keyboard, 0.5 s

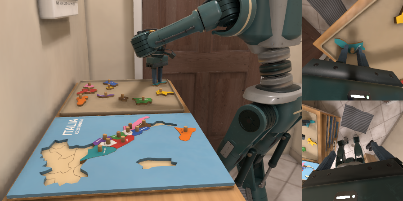R 370 44 1425, 0 100 0, 81 0 59, 110. L 30 347 1348, 0 100 0, -69 0 -72, 27. Base. Camera 375, 0 32 95, 100 0 0

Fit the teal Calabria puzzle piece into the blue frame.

L> s1 l1 x27
